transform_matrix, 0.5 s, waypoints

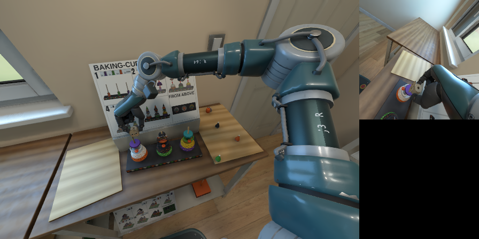R 452 64 965, -9 -1 -100, 2 100 -1, 13, tips 15 26 124, 15 65 126, 7 44 67, -10 42 59, -21 41 54. Base. Head -14 43. Camera 134 -23 1281, 71 -18 -69, -25 -97 0
matrix: -0.996 0.015 -0.093 0.452 0.016 1.000 -0.009 0.064 0.093 -0.010 -0.996 0.965; gripper: 0.013; thumb: 0.015 0.026 0.124; index: 0.015 0.065 0.126; middle: 0.007 0.044 0.067; ring: -0.010 0.042 0.059; little: -0.021 0.041 0.054
base: 0.000 0.000 0.000
head: -0.251 0.752

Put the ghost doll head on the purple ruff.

matrix: -0.995 0.024 -0.094 0.453 0.025 1.000 -0.007 0.082 0.094 -0.009 -0.996 0.954; gripper: 0.000; thumb: 0.015 0.031 0.123; index: 0.015 0.060 0.124; ring: -0.010 0.041 0.060
